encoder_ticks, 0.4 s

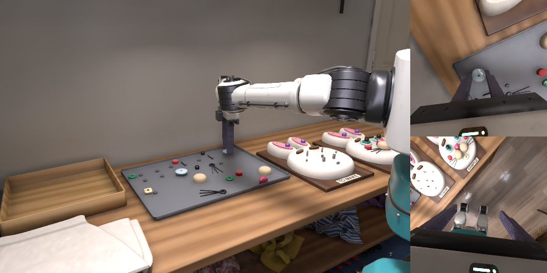R joints 110 14 -68 91 -68 115 -94, 371 -32 1091, 0 0 -100, 0 -100 0, 128. L joints 65 71 -63 51 -98 87 -72, 429 661 784, 0 0 -100, -76 -64 0, 41. Torso joints 279. Base. Camera -638 216 1238, 84 43 -33, 45 -89 -3
3299,2207,1278,3085,1276,3360,980,128,2782,2858,1330,2624,935,3038,1228,41,279,0,0,2048

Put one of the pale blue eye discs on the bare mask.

3299,2207,1278,3085,1276,3360,980,128,2813,2874,1338,2662,924,3080,1232,31,279,0,0,2048
